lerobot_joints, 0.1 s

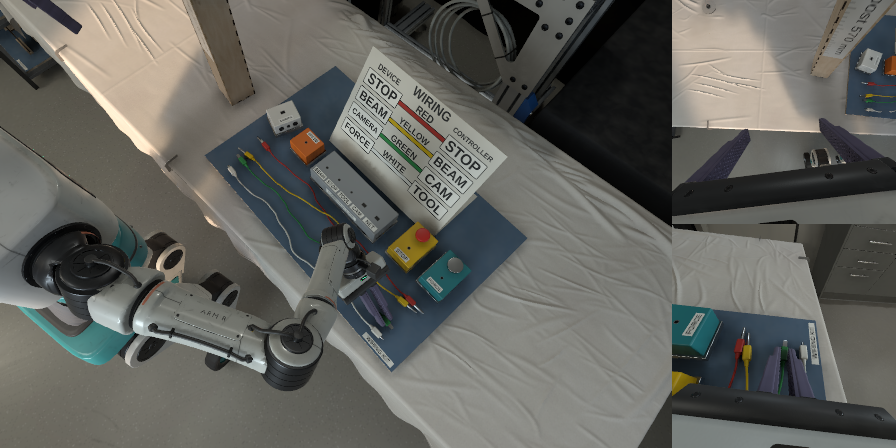R joints 63 77 -97 95 -134 90 139, 314 -639 29, -21 -68 -70, -95 30 0, 13. L joints 115 72 -79 117 -79 105 -134, 408 337 364, 29 0 -96, 0 -100 0, 128. Torso joints 315. Base. Camera 153 -604 976, 30 20 -93, 56 -83 0
{"right_j1.pos": 62.8, "right_j2.pos": 76.7, "right_j3.pos": -97.2, "right_j4.pos": 94.8, "right_j5.pos": -133.9, "right_j6.pos": 89.8, "right_j7.pos": 139.4, "right_grip.pos": 10, "left_j1.pos": 114.9, "left_j2.pos": 72.1, "left_j3.pos": -79.3, "left_j4.pos": 116.5, "left_j5.pos": -79.4, "left_j6.pos": 105.3, "left_j7.pos": -133.9, "left_grip.pos": 100, "t1.pos": 315.1, "forward.pos": 0.0, "left.pos": 0.0, "turn_left.pos": 0.0}

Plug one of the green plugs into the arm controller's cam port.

{"right_j1.pos": 62.7, "right_j2.pos": 76.8, "right_j3.pos": -97.3, "right_j4.pos": 94.7, "right_j5.pos": -134.0, "right_j6.pos": 89.3, "right_j7.pos": 139.4, "right_grip.pos": 0, "left_j1.pos": 115.0, "left_j2.pos": 71.9, "left_j3.pos": -79.3, "left_j4.pos": 116.4, "left_j5.pos": -79.4, "left_j6.pos": 105.3, "left_j7.pos": -133.8, "left_grip.pos": 100, "t1.pos": 314.9, "forward.pos": -0.1, "left.pos": 0.0, "turn_left.pos": 0.0}
